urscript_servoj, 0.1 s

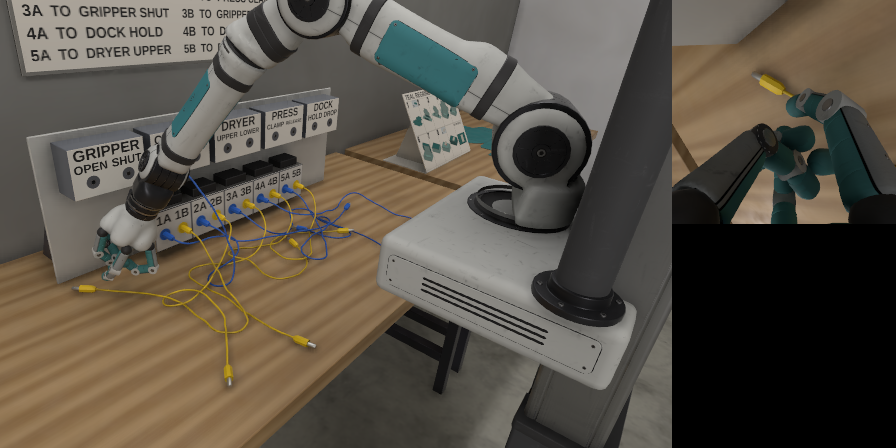R joints -20 59 84 -130 -13 -31, 721 284 60, 38 32 -87, -91 -1 -41, 32, tips 0 29 99, 16 -5 147, 16 22 108, -9 13 147, 14 5 118. Torso joints 784. Base. Camera -81 675 593, 51 -74 -45, -80 -60 9
servoj([-0.3448, 1.0322, 1.4628, -2.2721, -0.2283, -0.5438])
rq_move(204)
set_thumb([0.000, 0.029, 0.099])
set_index([0.016, -0.005, 0.147])
set_middle([0.016, 0.022, 0.108])
set_ring([-0.009, 0.013, 0.147])
set_little([0.014, 0.005, 0.118])
set_torso([0.784])
set_base([0.000, 0.000, 0.0000])

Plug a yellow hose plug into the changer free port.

servoj([-0.3473, 1.0420, 1.4489, -2.2876, -0.2299, -0.5260])
rq_move(205)
set_thumb([0.000, 0.028, 0.100])
set_little([0.016, 0.005, 0.116])
